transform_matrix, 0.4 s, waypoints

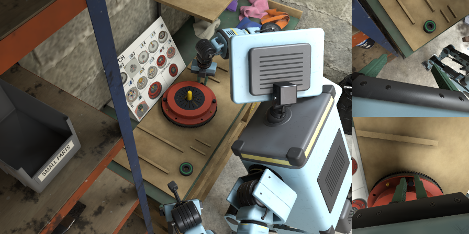R 539 -199 71, 0 0 -100, -94 -35 0, 21. L 289 398 154, 33 -35 -88, -72 -70 0, 110. Base. Camera 89 724 1237, 31 -48 -82, -84 -55 0
right matrix: 0.347 -0.938 -0.001 0.539 -0.938 -0.347 0.000 -0.199 0.000 0.001 -1.000 0.071; gripper: 0.021
left matrix: 0.611 -0.719 0.331 0.289 -0.630 -0.695 -0.346 0.398 0.479 0.003 -0.878 0.154; gripper: 0.110
base: 0.000 0.000 0.000

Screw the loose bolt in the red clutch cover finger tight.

right matrix: 0.509 -0.861 0.000 0.540 -0.861 -0.509 0.000 -0.199 0.000 0.000 -1.000 0.072
